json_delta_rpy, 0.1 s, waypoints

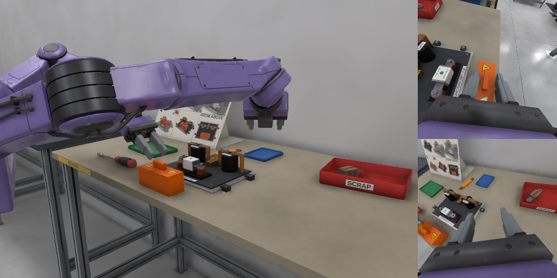R 695 -270 206, 50 65 -57, 80 -61 0, 58. L 488 -42 107, 25 -77 -59, -95 -31 0, 36. Base. Camera 189 -936 381, 45 86 -25, 88 -47 -2

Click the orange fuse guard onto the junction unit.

{"right": {"position": {"x": -0.5, "y": 0.7, "z": 0.0}}, "left": {"position": {"x": 1.6, "y": -5.8, "z": -24.0}, "rotation": {"roll": -0.2, "pitch": -0.2, "yaw": 0.1}}, "base": {"forward": -0.4, "left": 0.0, "turn_left": 0.0}}
